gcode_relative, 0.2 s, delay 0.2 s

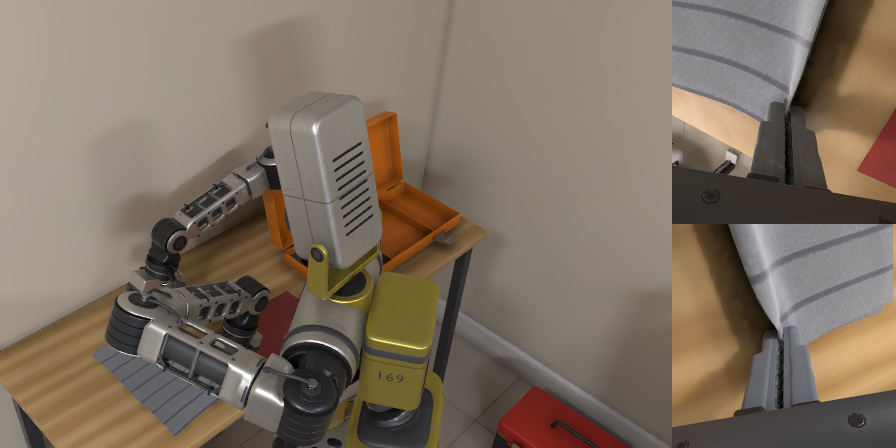R 482 -120 25, 22 36 -91, 46 78 42, 2. L 272 4 23, 22 35 -91, -47 -78 -41, 2. Base. Camera -92 935 1208, 13 -78 -61, -98 -20 6

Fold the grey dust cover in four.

T1 G91 G1 X0.0 Y0.8 Z-0.7 A0.0 B0.0 C0.0 S1.1
T2 G91 G1 X0.0 Y0.0 Z0.0 A0.0 B0.0 C0.0 S1.3
M100 (base) -0.3 -0.1 -0.1
